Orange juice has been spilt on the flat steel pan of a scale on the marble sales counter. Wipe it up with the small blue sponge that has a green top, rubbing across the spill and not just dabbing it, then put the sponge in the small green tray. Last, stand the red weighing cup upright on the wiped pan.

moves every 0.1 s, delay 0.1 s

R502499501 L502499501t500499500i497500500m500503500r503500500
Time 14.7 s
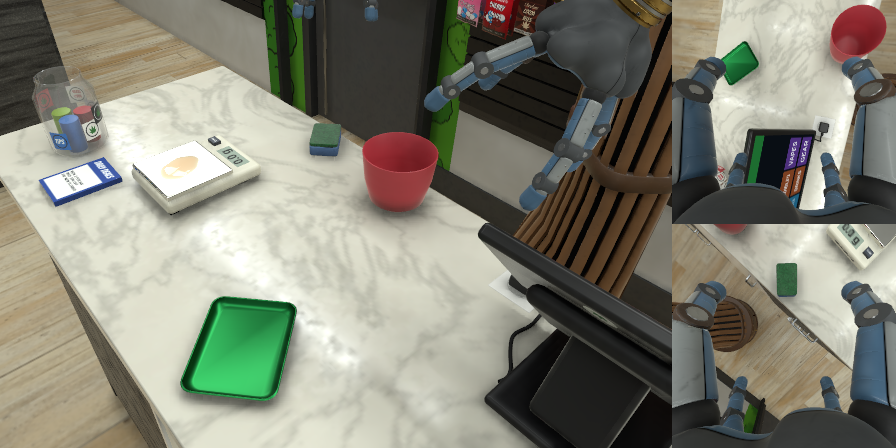C539 R502601563496594467438523575196t500390679i609500679m500609679r391500679e562595650 L554583398453587514497482598195t500610679i610500679m500390679r390500679e527502470

L502499501t500496500i492500502m500507501r508500502
Lt500496501i483500505m500507502r517500505
Lt500495501i483500505m500508502r517500505
Lt500495501i483500504m500507501r517500504
Li483500503r517500503
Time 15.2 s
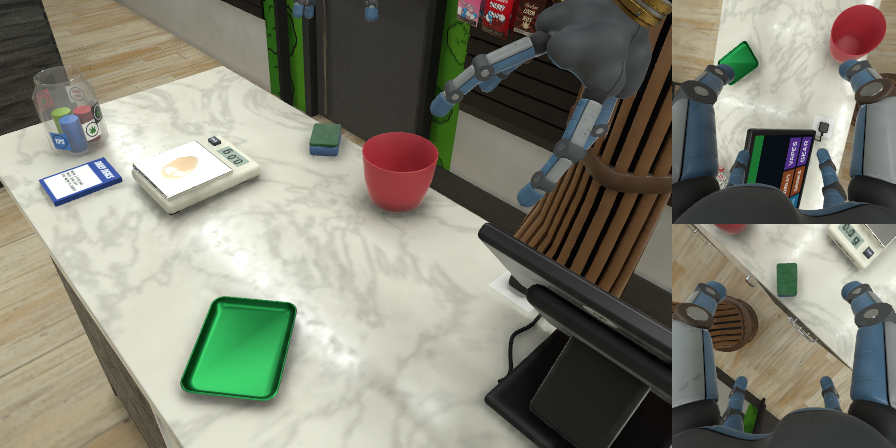C539 R502601563496594468438523575196t500390679i609500679m500609679r391500679e562595650 L554583398453587514497482598186t500604680i593500683m500399681r407500683e527502470

Lt500495500i483500502m500505500r517500502
Lt500494500i483500501m500505500r517500501
Lt500493501i483500501m500505500r517500501
Lt500492501i485500500m500505500r517500500
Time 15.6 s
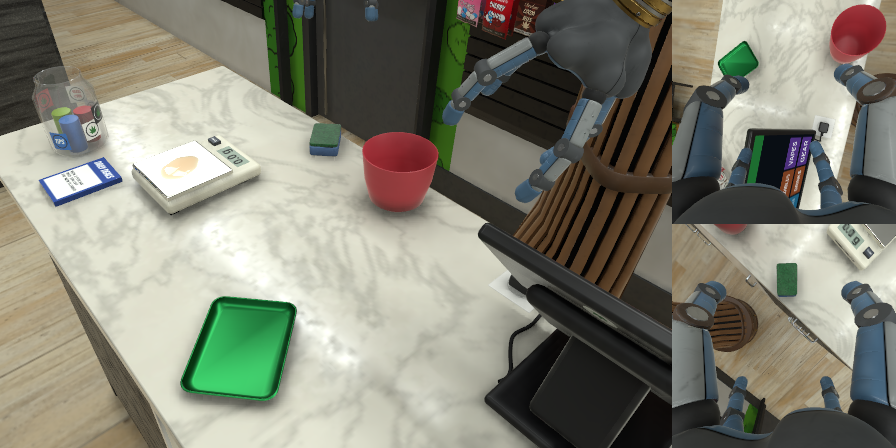C539 R502601563496594468438523575196t500390679i609500679m500609679r391500679e562595650 L554583398453587514497482598170t500596680i571500686m500407681r429500686e527502470

Lt500492500i488500499m500505500r517500499
Lt500493499m500505499r517500498
Lt500492498i495500498m500505499r517500497
Lt500491498i495500498m500505499r517500496
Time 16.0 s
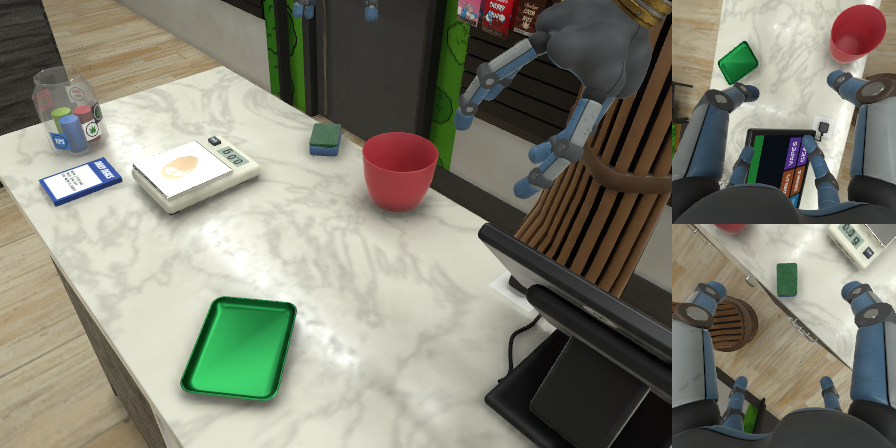C539 R502601563496594468438523575196t500390679i609500679m500609679r391500679e562595650 L554583398453587514497482598156t500588680i560500685m500412680r447500685e527502470

Li495500498m500506499r516500496
Li495500498m500506499r516500495
L503498502i495500497r516500494
Li495500498r515500494
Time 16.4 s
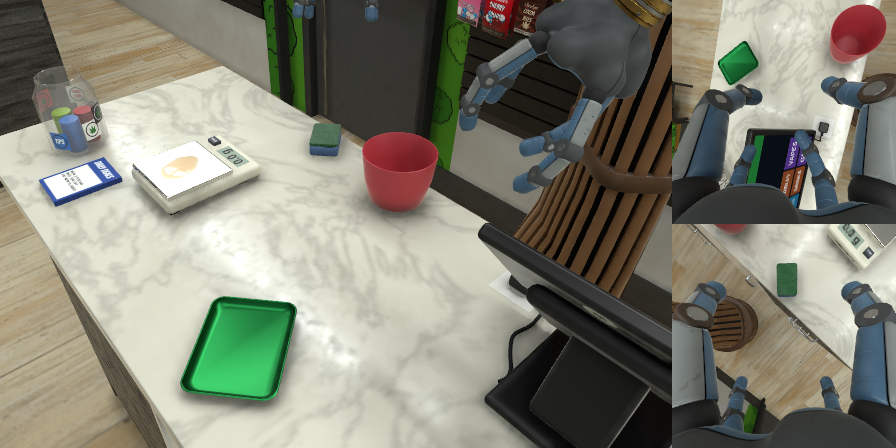C539 R502601563496594468438523575196t500390679i609500679m500609679r391500679e562595650 L554583398453587514497482598141t500580679i554500682m500419679r466500680e527502470

L502498502i495500497r515500493
Li496500498r514500492
Lr514500492
R501498503 L501499502r513500491
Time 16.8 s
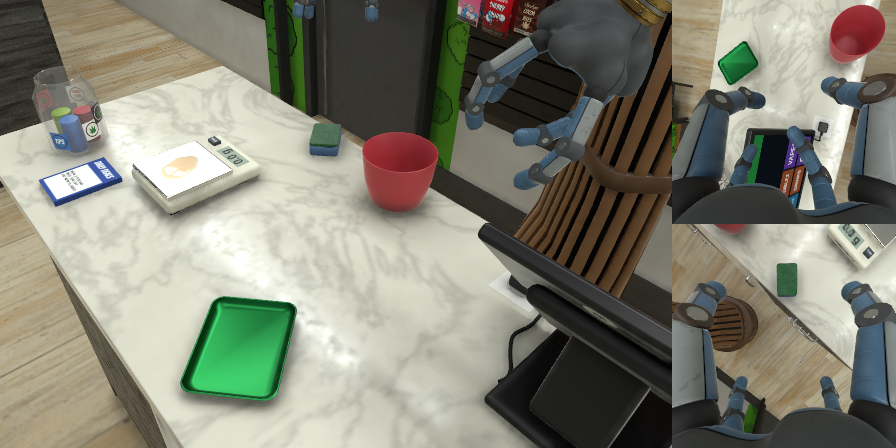C539 R502601563496594468438523575196t500390679i609500679m500609679r391500679e562595650 L554583399453587514497482598140t500580679i548500679m500420679r486500670e527502470

R504491510e497489514 L496504511r513500491e500486512
R507481519e495477530 L490509523499501501500r512500490e499481524
R511472529e494466543 L485512537498501502500r512500490e495491537
R513468534e496458549 L483516545498501502500r511500489e492502547
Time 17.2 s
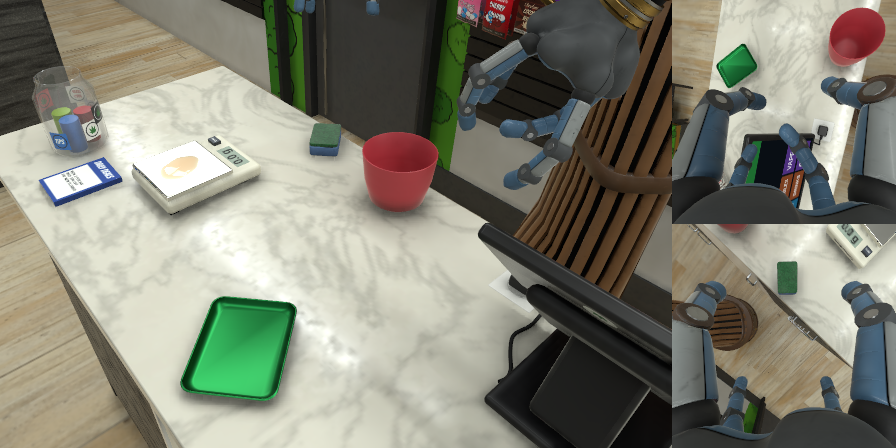C539 R504596568495595468438522575196t500390679i609500679m500609679r391500679e561586662 L551586404452586514498483599140t500580679i547500679m500420679r500500660e526497478

R512469533e499456547 L480517548498501502500r511500489e493506552
R511472527e501458541 L480518547498501501500r510500488e495506554
R509477520e503463533 L481518546498501502500r509500488e499506556
R507482515e503470526 L481519545498502502500r509500488e501506555
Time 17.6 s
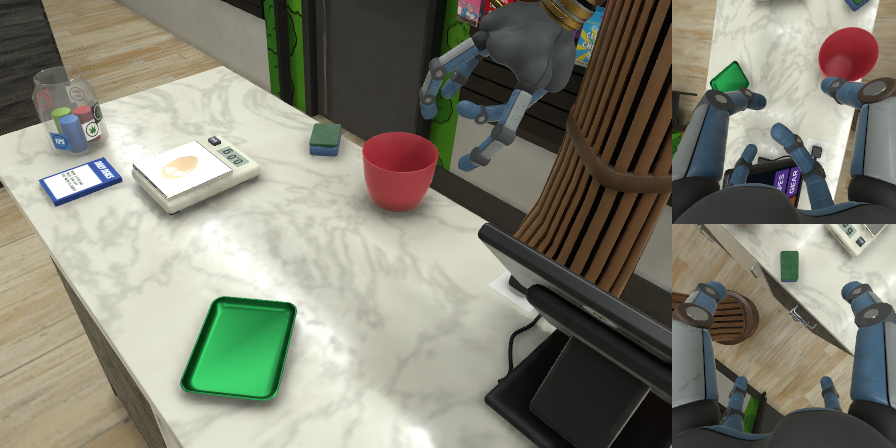C539 R509584581495595468438522575196t500390679i609500679m500609679r391500679e561569680 L541594425450586512500486599140t500580679i547500679m500420679r512500646e524499501

R505490509e503482515 L481519546498502502500r508500487e505505557
R503496503 L481518547498502503500r507500487e507507559
L481518547498502503500r507500487e510515562
L480518547498502503500r506500487
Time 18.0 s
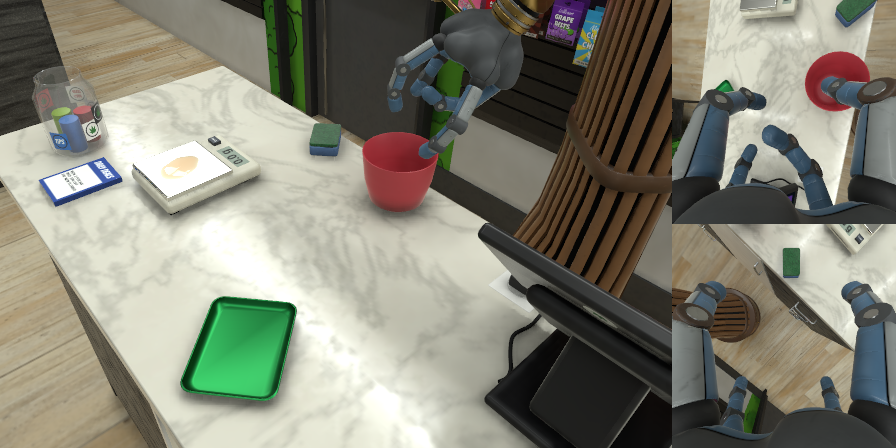C539 R510580584496594468438523575196t500390679i609500679m500609679r391500679e562564684 L532602445447584510503490599140t500580679i547500679m500420679r522500631e527503526

L480518546498502503500r504500489
L481518546498502503500r502500491
L481519546498502503500r500500493e525503554
L481518546497501503500r499500494e529499551
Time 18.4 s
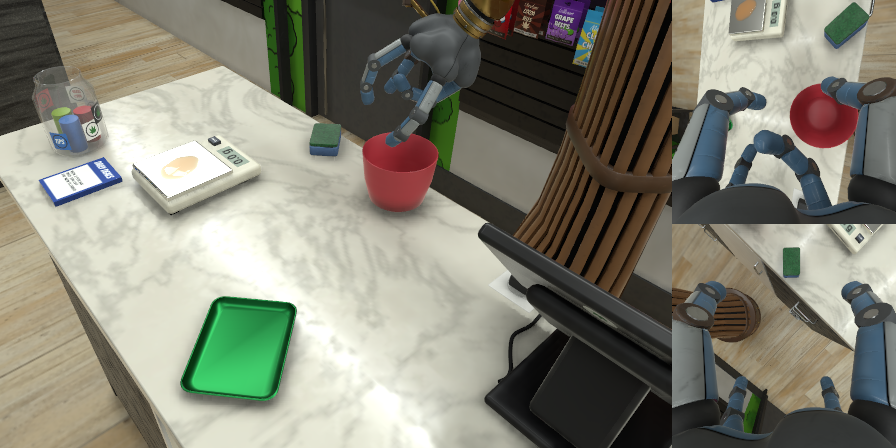C539 R510581584496594467438523575196t500390679i609500679m500609679r391500679e562564684 L523611466444582509506493600140t500580679i547500679m500420679r526500618e536506550

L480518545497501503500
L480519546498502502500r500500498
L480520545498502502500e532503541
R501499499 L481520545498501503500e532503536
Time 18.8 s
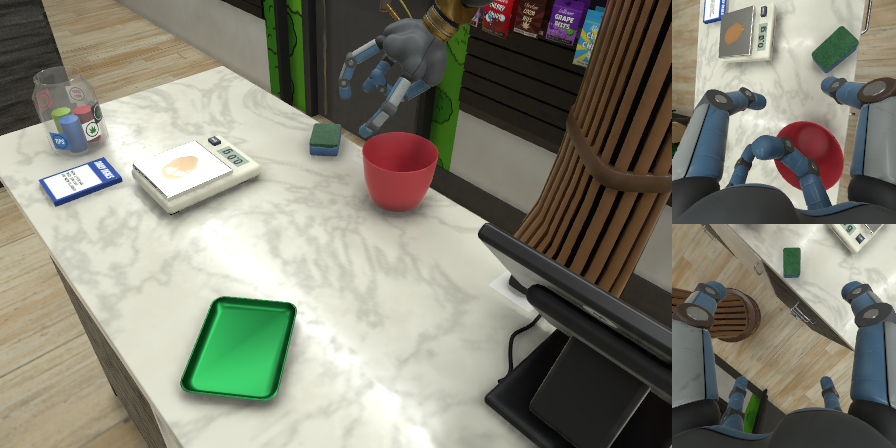C539 R510581584496594467438523575196t500390679i609500679m500609679r391500679e562564684 L514619486442581508509497600140t500580679i547500679m500420679r526500613e550507570

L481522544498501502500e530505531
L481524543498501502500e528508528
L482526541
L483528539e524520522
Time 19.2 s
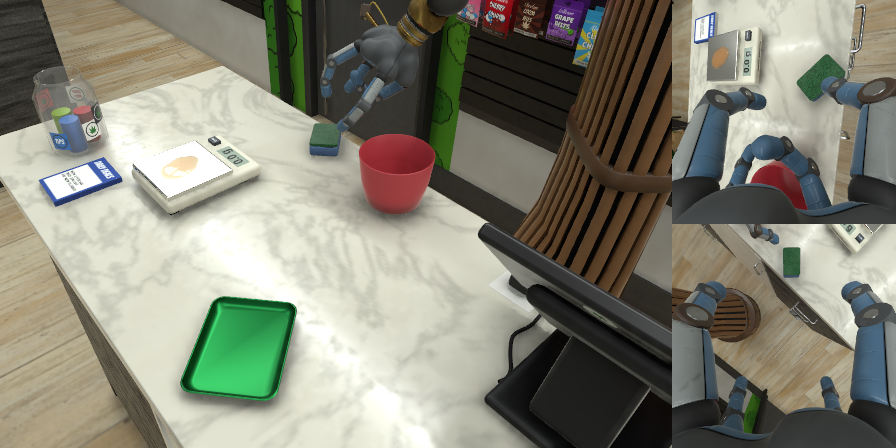C539 R510580584496594467438523575196t500390679i609500679m500609679r391500679e562564684 L505630506439579506510500599140t500580679i547500679m500420679r526500613e562510583

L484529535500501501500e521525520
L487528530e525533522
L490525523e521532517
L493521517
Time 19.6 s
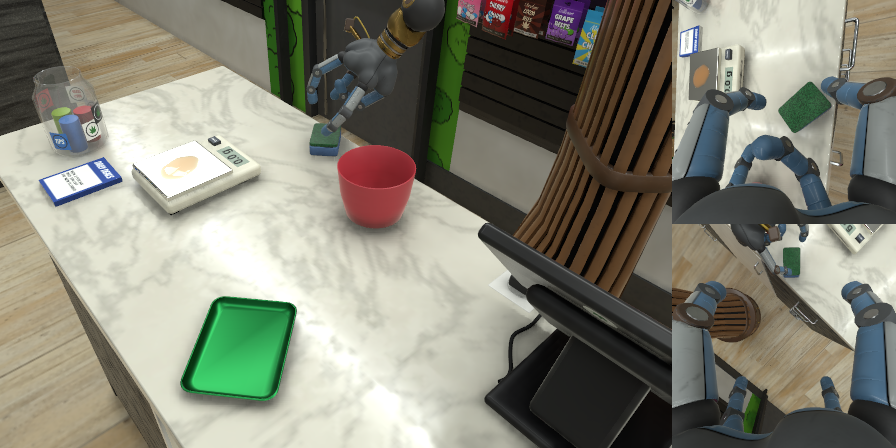C539 R510581584496594467438523575196t500390679i609500679m500609679r391500679e562564684 L498642521439579507511500599140t500580679i547500679m500420679r526500613e573522591

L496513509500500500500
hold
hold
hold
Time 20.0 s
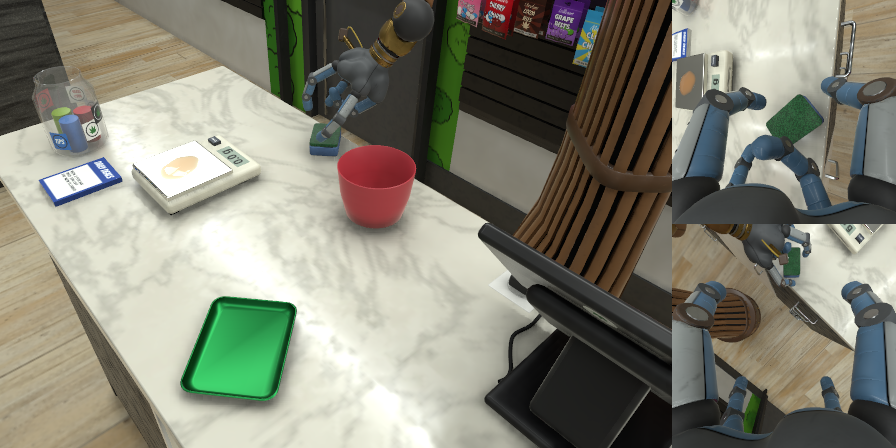C539 R510580584496594467438523575196t500390679i609500679m500609679r391500679e562564684 L496647525439579506511500599140t500580679i547500679m500420679r526500613e574524592

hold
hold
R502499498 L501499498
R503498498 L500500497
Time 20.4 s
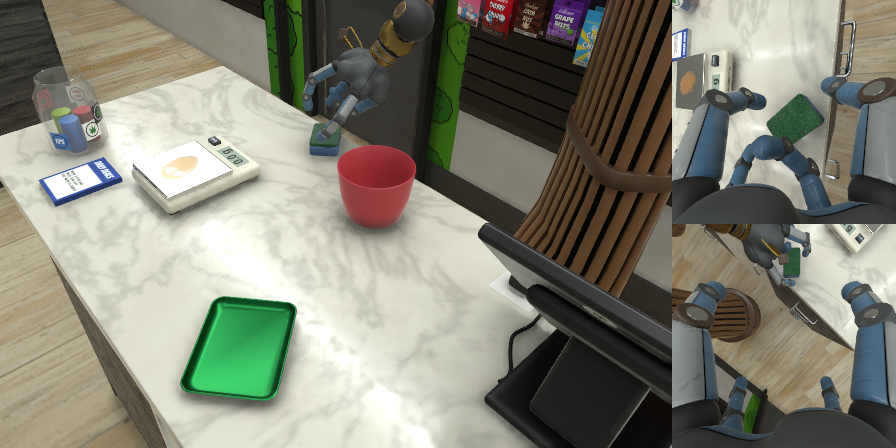C539 R510580584496594467438523575196t500390679i609500679m500609679r391500679e562564684 L496647525439579506511500599140t500580679i547500679m500420679r526500613e574524592

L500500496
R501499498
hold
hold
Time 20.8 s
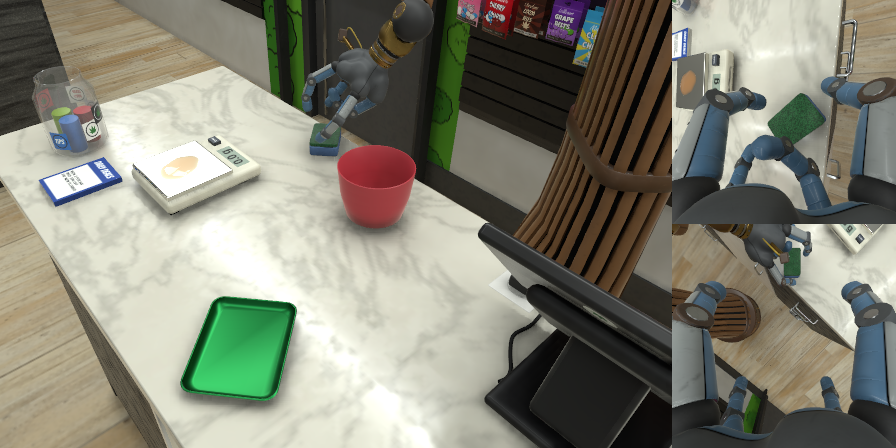C539 R510580584496594467438523575196t500390679i609500679m500609679r391500679e562564684 L496647524439579506511500599140t500580679i547500679m500420679r526500613e573525592

L502509499
L502518500e505526502
L502522499e511535505
L502520499e508530502
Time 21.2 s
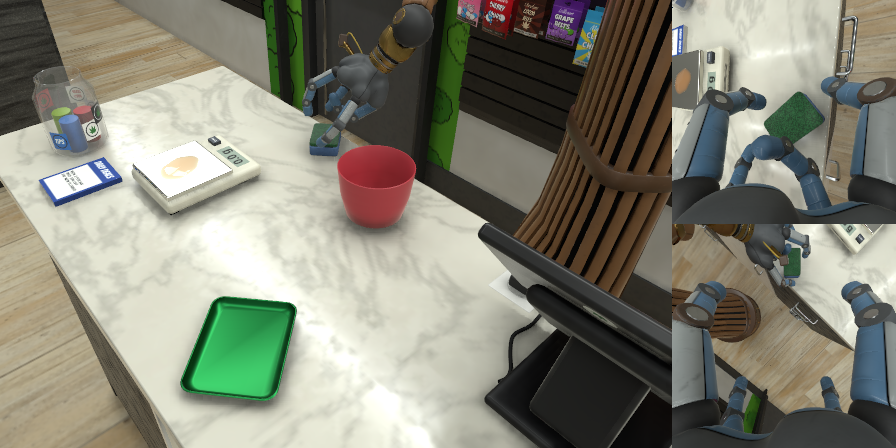C539 R510580584496594467438523575196t500390679i609500679m500609679r391500679e562564684 L496652524439579507511500599140t500580679i547500679m500420679r526500613e576534593

L502517499
L503514499
L502507499
L501502499
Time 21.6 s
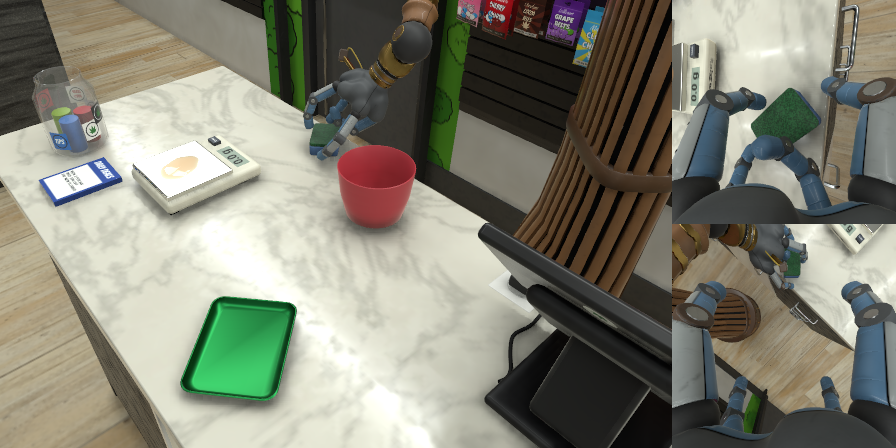C539 R510580584496594467438523575196t500390679i609500679m500609679r391500679e562564684 L496659524439579506511500599140t500580679i547500679m500420679r526500613e577540593

hold
hold
Lt500483500m500513500
Lt500484503m500512501
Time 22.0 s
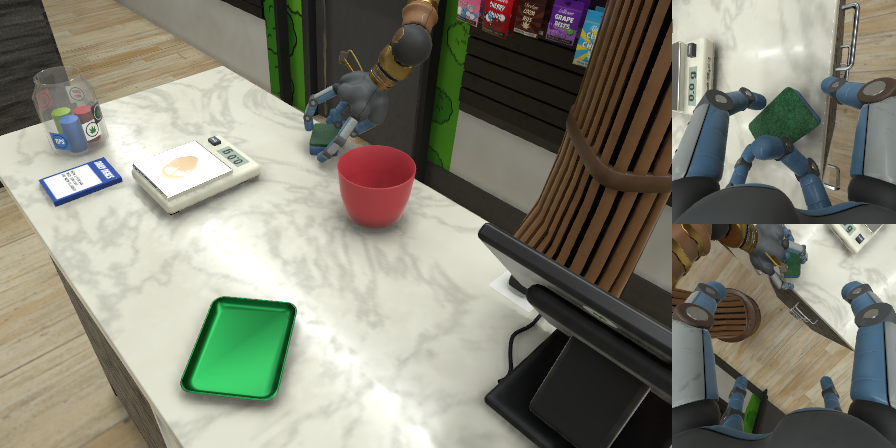C539 R510580584496594467438523575196t500390679i609500679m500609679r391500679e562564684 L496659524439579506511500599134t500576679i547500679m500422679r526500613e577540593

Lt500490505m500506503
Lt500488503m500513500
Lt500480499m500516498
Lt500477497m500516498
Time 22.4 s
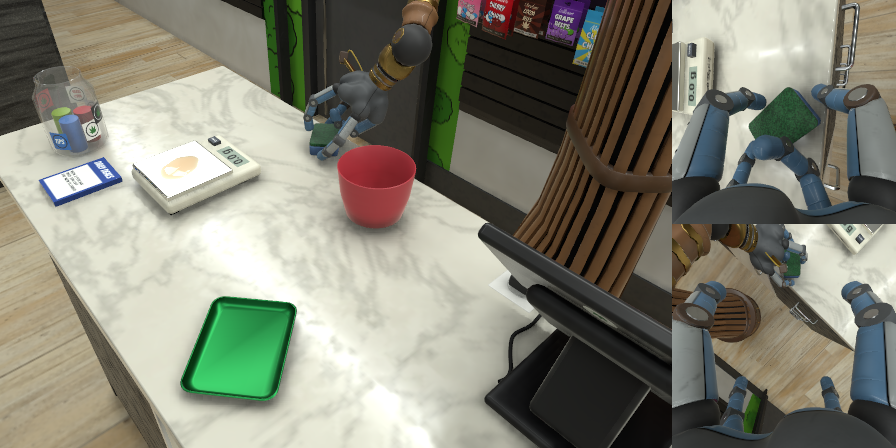C539 R510580584496594467438523575196t500390679i609500679m500609679r391500679e562564684 L496659524439579506511500599098t500556682i547500679m500438680r526500613e577540593

Lt500479497m500516497
Lt500482498m500516497
Lt500484499m500516497
Lt500483498
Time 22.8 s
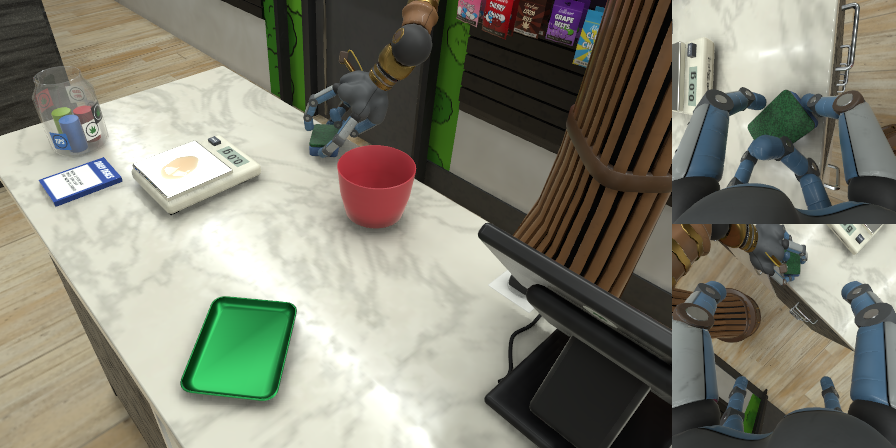C539 R510580584496594467438523575196t500390679i609500679m500609679r391500679e562564684 L496659524439579506511500599086t500545682i547500679m500439680r526500613e577540593

Lt500481497
Lm500517496
L501498498
L501486498
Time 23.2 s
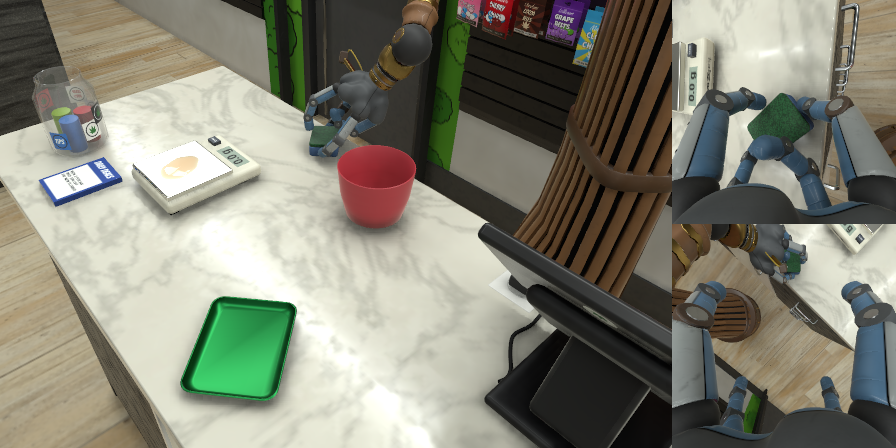C539 R510580584496594467438523575196t500390679i609500679m500609679r391500679e562564684 L496659524439579507511500599079t500538684i547500679m500440680r526500613e577540593

L500472499
L498460498500499500500
L494454495500497500500e493456498
L481460489501496500500e482457490
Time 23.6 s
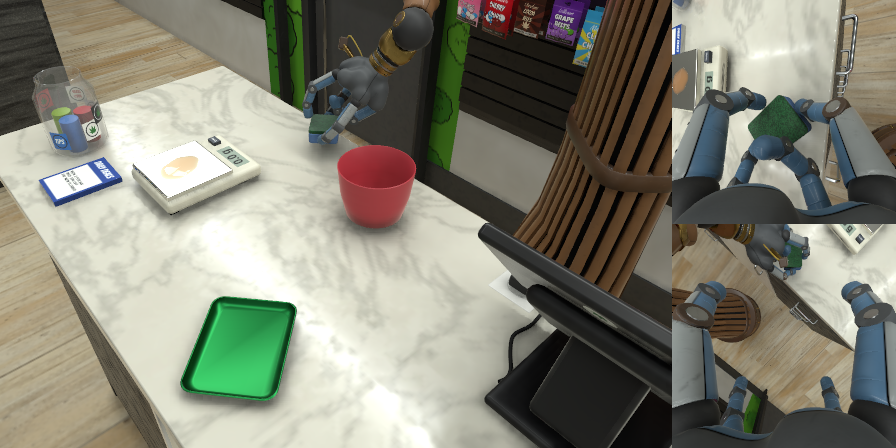C539 R510580584496594467438523575196t500390679i609500679m500609679r391500679e562564684 L496646524439579506510500600073t500535683i547500679m500442679r526500613e577526594

L467472482501495500500e472470481
L457487477500494500500e468484477
L453495475500493500500
L453499476500493500500
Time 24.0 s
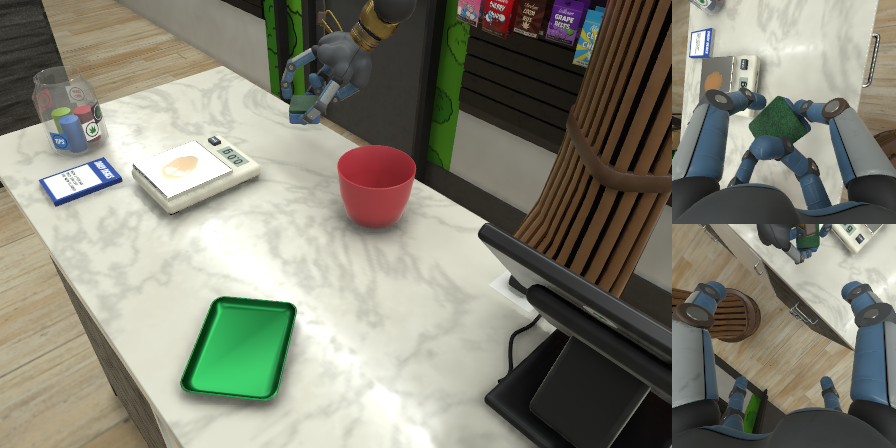C539 R510580584496594467438523575196t500390679i609500679m500609679r391500679e562564684 L477636515439579500500500600069t500533683i547500679m500445678r526500613e564517585

L454498476500492500500t500489497
L455498477500492500500t500487496e468493469
L455498477500493501500t500487496e468494466
R502499498 L454499476500493501500t500487496e470498466
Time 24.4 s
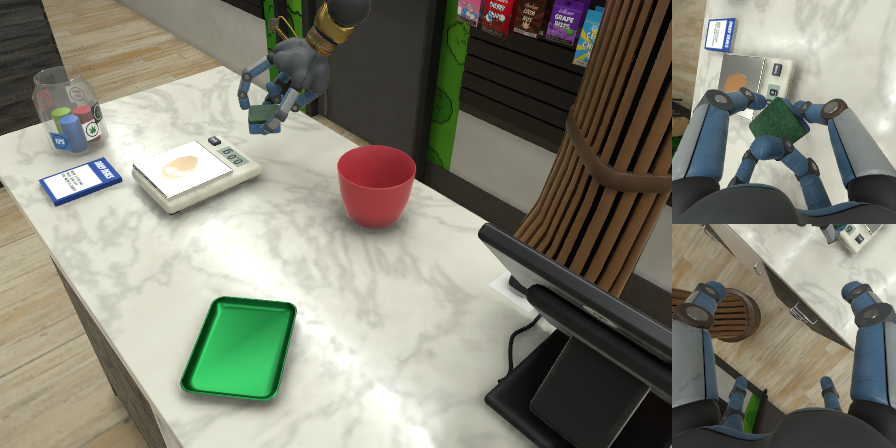C539 R510580584496594467438523575196t500390679i609500679m500609679r391500679e562564684 L459636506439579494490500600066t500530682i547500679m500445678r526500613e551514572

L453500476500493500500t500487496m500513497e472501466
L453499476500494500500e475508468
L455500476500494501500e478518471
L457503478500496501500e480525472
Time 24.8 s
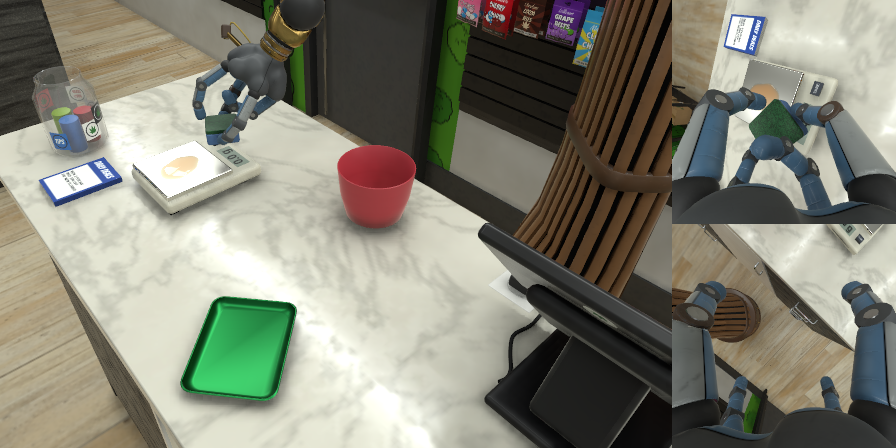C539 R510580584496594467438523575196t500390679i609500679m500609679r391500679e562564684 L436636494440579487479500598062t500526682i547500679m500445678r526500613e540517559

L460507480500498501500e482533474
L471516485e486536477
L482524491
L492525495
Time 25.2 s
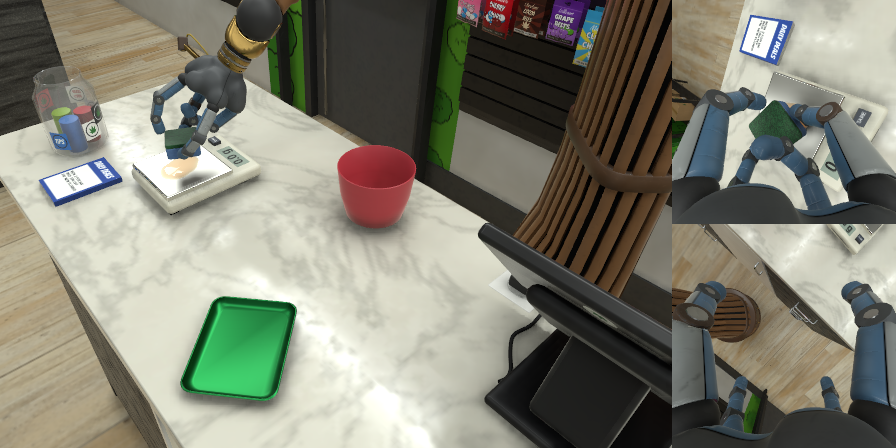C539 R510580584496594467438523575196t500390679i609500679m500609679r391500679e561565684 L422641488441579486477500597060t500525682i547500679m500445678r526500613e534529549

L499520499
L502512501
hold
L502499500
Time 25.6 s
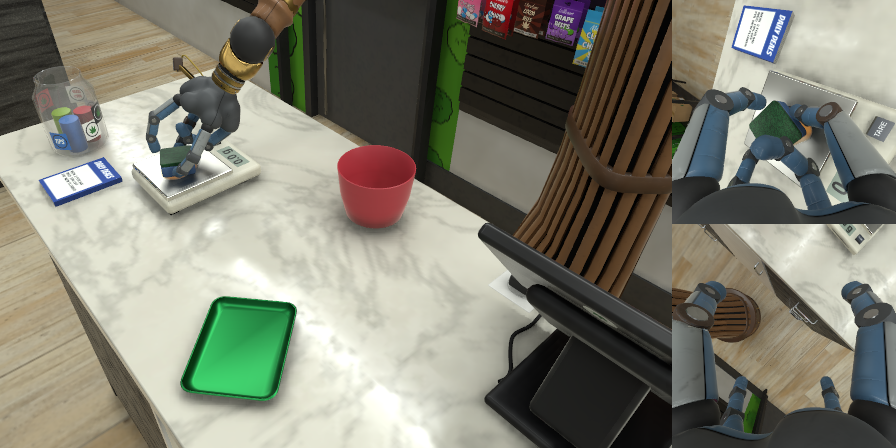C539 R510580584496594467438523575196t500390679i609500679m500609679r391500679e561564684 L420648487440579486478500597058t500524682i547500679m500446678r526500613e534534548

hold
hold
hold
L502500499
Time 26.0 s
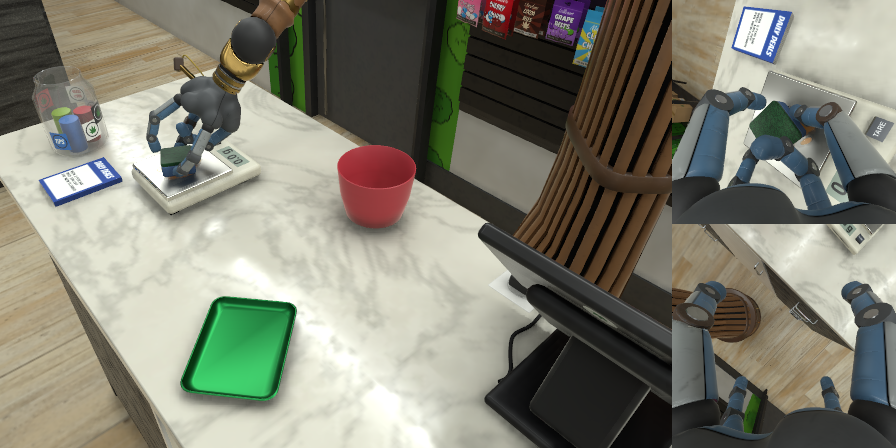C539 R510580584496594467438523575196t500390679i609500679m500609679r391500679e561564684 L420648487440579486478500597058t500524682i547500679m500447678r526500613e534534548

hold
R502499499 L503500499
L502500499
hold
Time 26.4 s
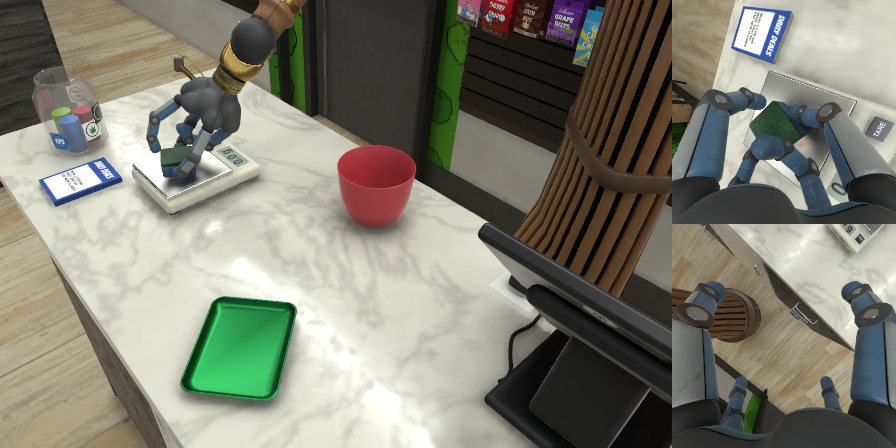C539 R510580584496594467438523575196t500390679i609500679m500609679r391500679e561564684 L421648487440579486478500597057t500524681i547500679m500447678r526500613e534534548

hold
L504500500500499500500
L508501501
L511501502
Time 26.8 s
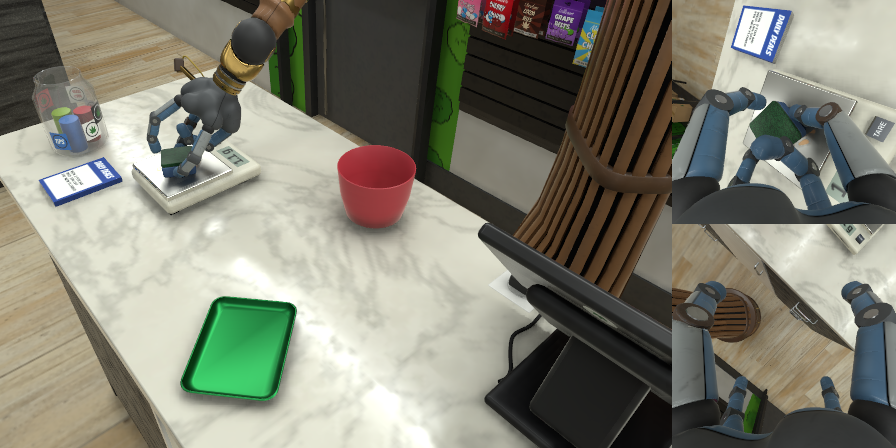C539 R510580584496594467438523575196t500390679i609500679m500609679r391500679e561564684 L422648488440579486477500597057t500524681i547500679m500447678r526500613e534534550

L512501502500500499500
L507501501
L498501499
L490502496
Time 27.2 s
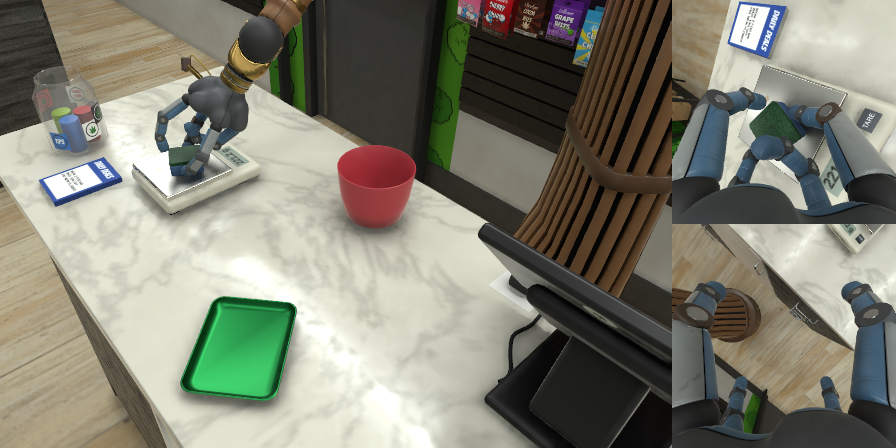C539 R511580584496594467438523575196t500390679i609500679m500609679r391500679e561564684 L424648489441579486477500597056t500523681i547500679m500447678r526500613e535534551

L486502495
L486501494
L487501494
L494501498
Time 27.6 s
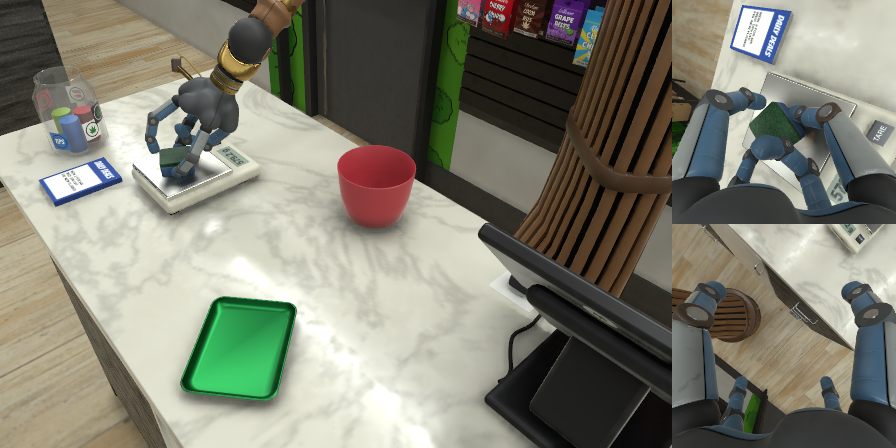C539 R510580584496594467438523575196t500390679i609500679m500609679r391500679e561564684 L417649487441579486477500597056t500522681i547500679m500447678r526500613e532534545

L506501504
L516501509
L522501512
L522500513
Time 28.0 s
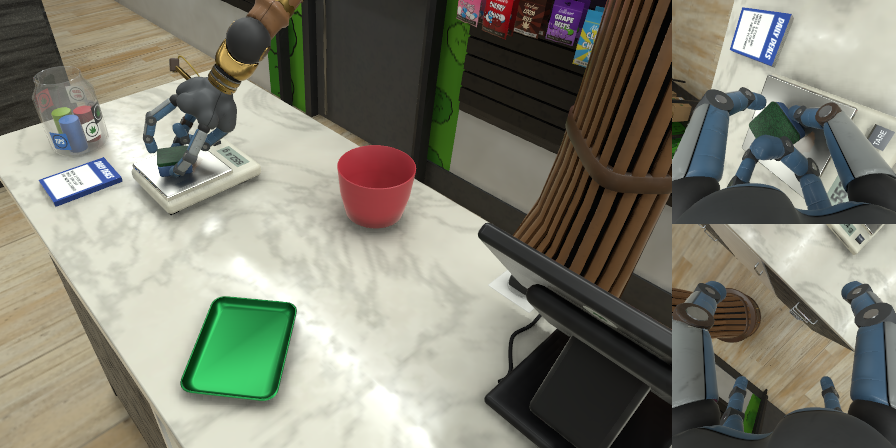C539 R510580584496594467438523575196t500390679i609500679m500609679r391500679e561564684 L421649490440579486477500597056t500522681i547500679m501447678r526500613e535534551

L520501511
L509501506
L494502499
L481502493
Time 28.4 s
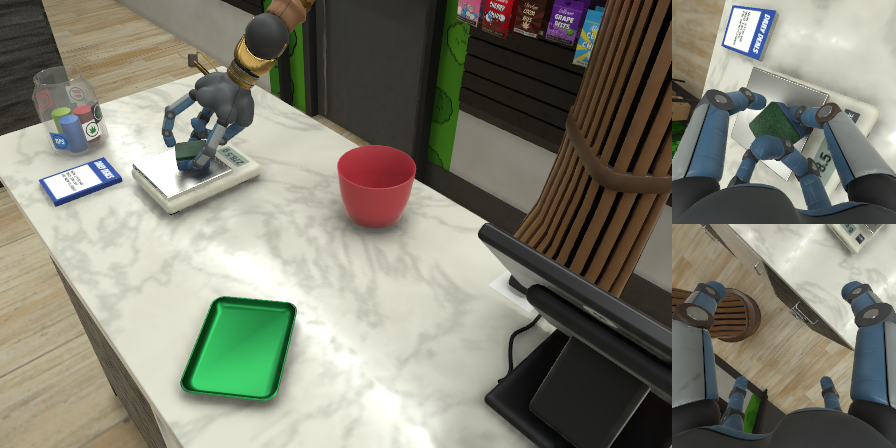C539 R511580584496594467438523575196t500390679i609500679m500609679r391500679e561564684 L425649494440579486477500597056t500522681i547500679m500447678r526500613e537534555

L474502491
L473502491
L476502492
L489502493
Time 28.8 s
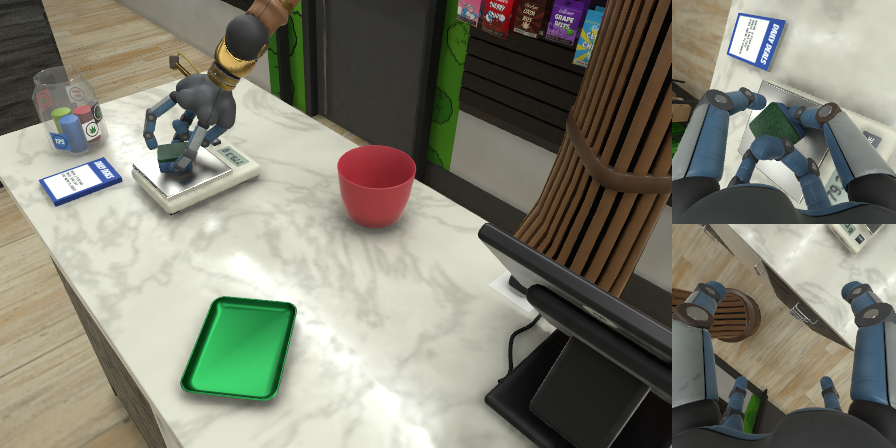C539 R510580584496594467438523575196t500390679i609500679m500609679r391500679e561564684 L415649491441579486477500597055t500522680i547500679m501447678r526500613e532535544

L510501494
L528501493
L537501493
L538501493
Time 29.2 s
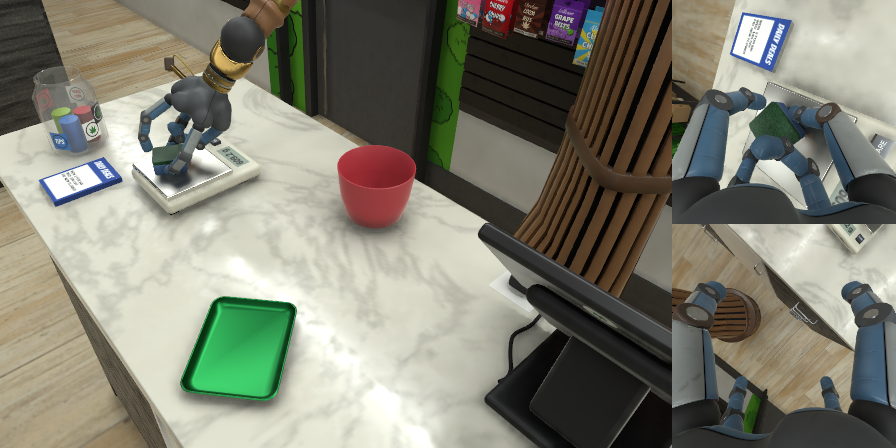C539 R510580584496594467438523575196t500390679i609500679m500609679r391500679e561564684 L419649489440579486477500597055t500522681i547500679m501448678r526500613e535535550

L534501494t500491496
L515502493t500488496
L488502493t500486495
L470502491
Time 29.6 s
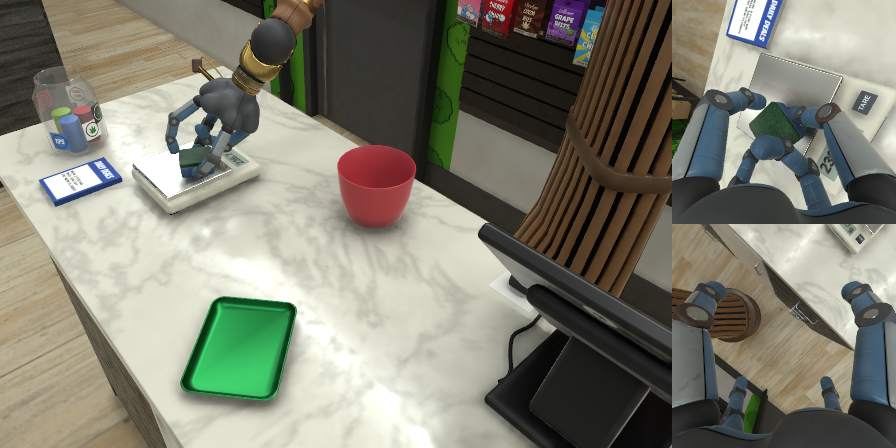C539 R511580584496594467438523575196t500390679i609500679m500609679r391500679e561564684 L429649487440579486477500597055t500521681i547500679m501446678r526500613e536536553

L464503492
L476502496
L499501502
L516501508m499514497
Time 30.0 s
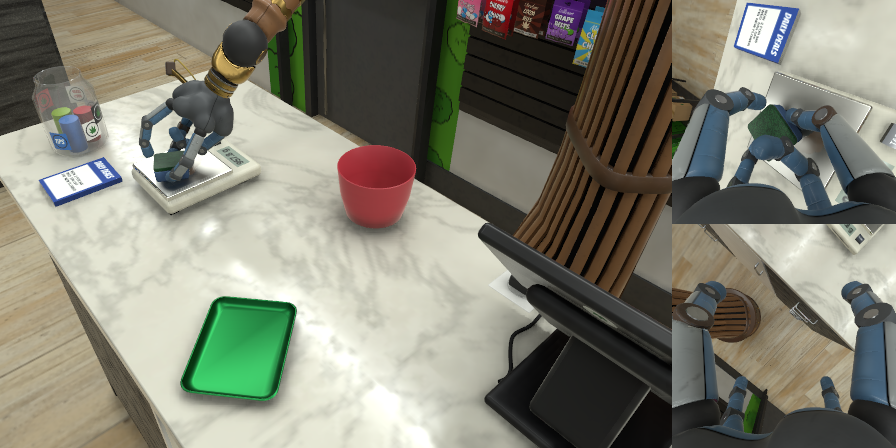C539 R510580584496594467438523575196t500390679i609500679m500609679r391500679e561564684 L417649485441579486477500597052t500516680i547500679m501444678r526500613e533536545

L522500511t500493497m498514497
L519500509
hold
Lt500489495
